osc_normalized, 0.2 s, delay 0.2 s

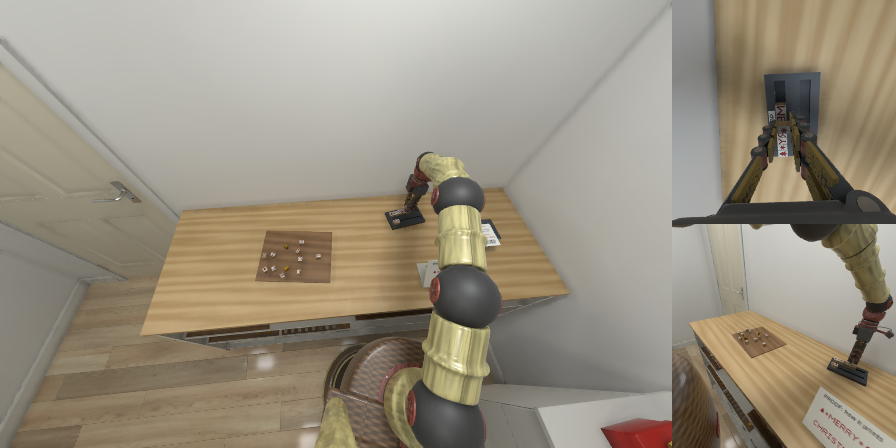R 816 48 931, -1 1 -100, -86 -50 1, 19. Base. Camera 51 211 1833, 53 14 -84, 26 -96 0

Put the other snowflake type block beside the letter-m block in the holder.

[0.035, -0.049, -0.060, 0.000, 0.000, 0.000, 0.80, 0.000, 0.000, 0.000]
